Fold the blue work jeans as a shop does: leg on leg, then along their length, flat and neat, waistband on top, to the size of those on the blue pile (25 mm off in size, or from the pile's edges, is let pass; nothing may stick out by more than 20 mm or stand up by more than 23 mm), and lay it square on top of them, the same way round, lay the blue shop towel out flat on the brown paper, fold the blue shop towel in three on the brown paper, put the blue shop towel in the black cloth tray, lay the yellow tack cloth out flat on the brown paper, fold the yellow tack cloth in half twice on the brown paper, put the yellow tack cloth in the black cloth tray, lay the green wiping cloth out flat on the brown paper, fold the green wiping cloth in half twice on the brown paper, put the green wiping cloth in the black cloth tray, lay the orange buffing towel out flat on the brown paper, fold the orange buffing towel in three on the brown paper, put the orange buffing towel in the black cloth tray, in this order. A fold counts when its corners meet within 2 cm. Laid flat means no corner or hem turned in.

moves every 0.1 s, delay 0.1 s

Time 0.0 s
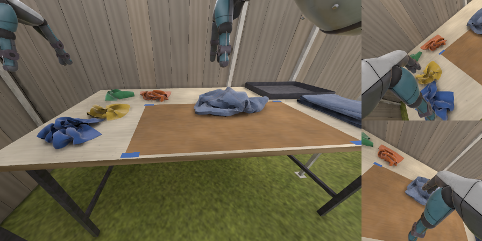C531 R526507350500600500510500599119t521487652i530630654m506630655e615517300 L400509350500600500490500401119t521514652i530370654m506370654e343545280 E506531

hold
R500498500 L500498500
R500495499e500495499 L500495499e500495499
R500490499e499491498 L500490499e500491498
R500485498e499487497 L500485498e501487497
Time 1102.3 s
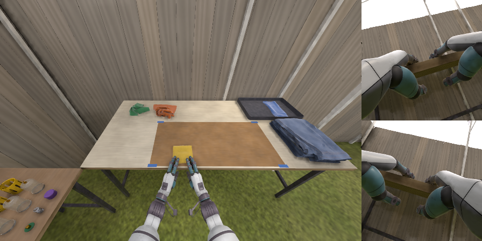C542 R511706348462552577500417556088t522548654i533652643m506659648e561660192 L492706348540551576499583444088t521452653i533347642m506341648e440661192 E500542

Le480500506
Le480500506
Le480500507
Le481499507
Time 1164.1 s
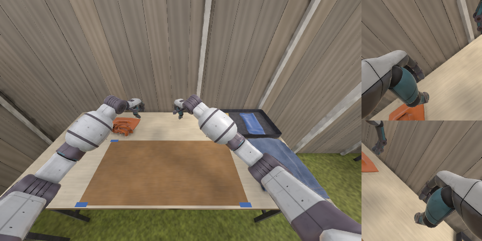C542 R494639424491597524467474591041t521528653i530589654m506589654e590623309 L425639427505597525483526405040t521472653i530411654m506412655e373618286 E500542

B500541500
B501541500
B501541500
B500540500
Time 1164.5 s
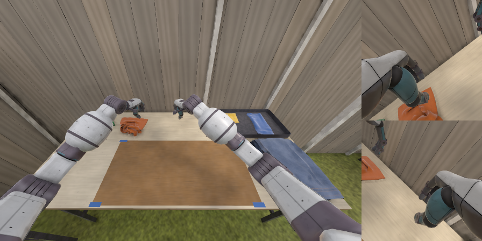C542 R494639424491597524467474591041t521528653i530589654m506589654e590623309 L425639427505597525483526405040t521472653i530411654m506412655e373618286 E500542

B500540500
B500541500
B500541500
B500540499
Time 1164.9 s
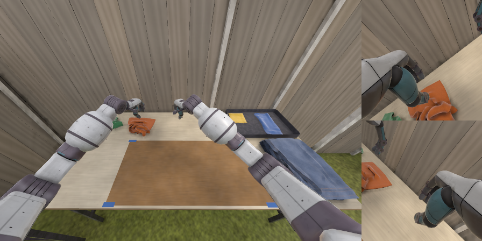C542 R494639424491597524467474591041t521528653i530589654m506589654e590623310 L425639427505597525483526405040t521472653i530411654m506412655e373618286 E500542

B500540500
B500539500
R500500500 B500539500
B500538500
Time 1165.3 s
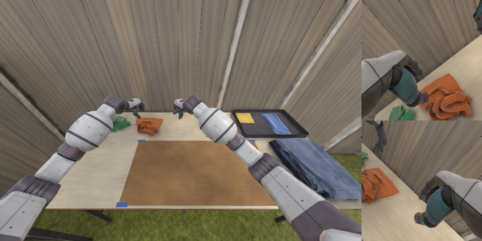C542 R494640424491597524467474591041t521528653i530589654m506589654e590623309 L425639427505597525483526405040t521472653i530411654m506412655e373618286 E500542

B500538500
B500537500
B500537500
B500536500
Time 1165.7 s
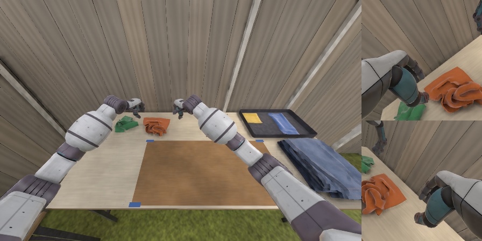C542 R494640424491597524467474591041t521528653i530589654m506589654e590623309 L425639427505597525483526405040t521472653i530411654m506412655e373618286 E500542

B500535500
B500534500
B500533500
B500532499
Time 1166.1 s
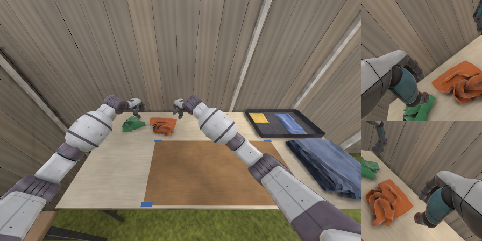C542 R494640424491597524467474591041t521528653i530589654m506589654e590623309 L425639427505597525483526405040t521472653i530411654m506412655e373618286 E500542

B500531499
B500530500
B500529500
B500528500
